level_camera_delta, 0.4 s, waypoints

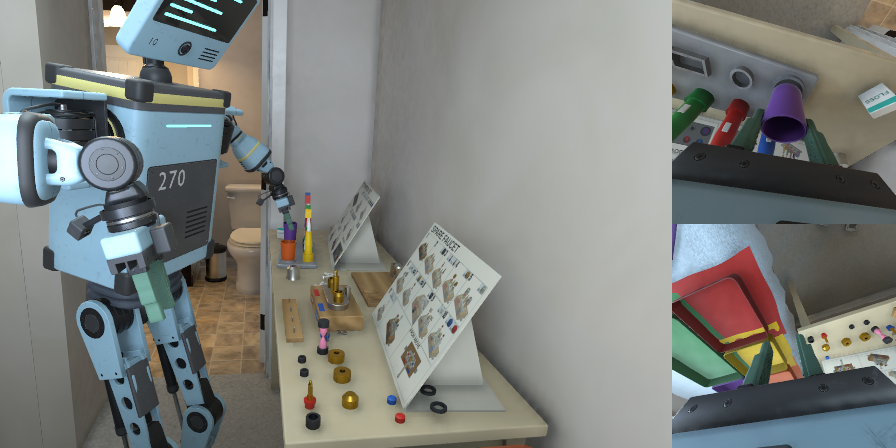R -237 271 617, 26 97 1, -4 0 100, 33. L -163 425 1808, 34 94 5, -16 0 99, 54. Base. Camera 1317, 1 22 98, 100 -4 0

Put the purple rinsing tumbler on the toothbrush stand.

R500500500500500500500 L498507501500500500490 B500500500
